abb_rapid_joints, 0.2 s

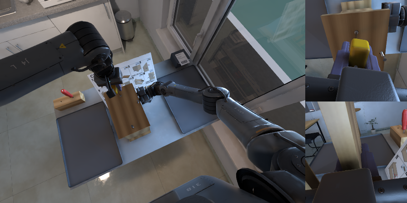R joints 43 19 -86 45 -8 64 37, 505 11 221, 0 100 1, 100 0 0, 20. L joints 106 10 -111 87 -72 17 151, 506 30 426, 0 0 -100, -27 -96 0, 26. Torso joints 658. Base. Camera 209 -21 963, 30 -13 -94, -40 -92 0
T_ROB_R: MoveAbsJ [43.5,18.8,-86.1,44.7,-8.2,64.2,37.5], vmax, fine, tool0;
T_ROB_R: g_MoveTo 20.2;
T_ROB_L: MoveAbsJ [105.9,9.8,-111.4,86.9,-72.2,16.6,151.2], vmax, fine, tool0;
T_ROB_L: g_MoveTo 25.6;
Set_torso [657.9];
Set_base [0.0,0.0,0.0];

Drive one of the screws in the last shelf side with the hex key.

T_ROB_R: MoveAbsJ [43.8,18.9,-86.5,44.9,-8.5,64.1,37.6], vmax, fine, tool0;
T_ROB_R: g_MoveTo 0.1;
T_ROB_L: MoveAbsJ [105.9,10.0,-111.2,87.2,-72.3,16.5,152.0], vmax, fine, tool0;
T_ROB_L: g_MoveTo 0.0;
Set_base [-0.1,0.0,0.0];
